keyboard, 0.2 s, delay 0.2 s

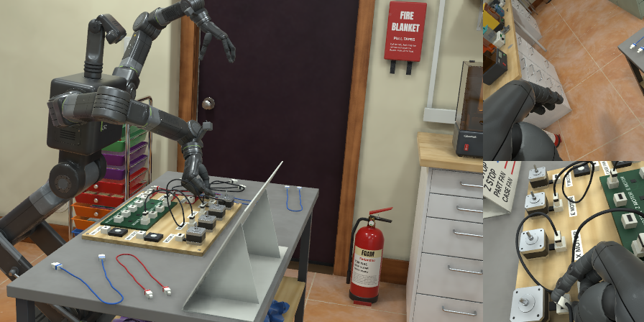R -60 589 1865, 67 71 -21, -52 25 -82, 0, tips -7 46 117, 20 48 122, 7 45 63, -10 43 56, -22 42 51. L -85 236 2458, 0 100 0, -97 0 22, 96, tips 15 12 123, 21 -106 124, 4 -106 125, -13 -107 122, -28 -104 102. Base. Camera 1498, 1 25 97, 100 -5 0

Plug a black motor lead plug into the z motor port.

R> index 1 -1 0 L> d1
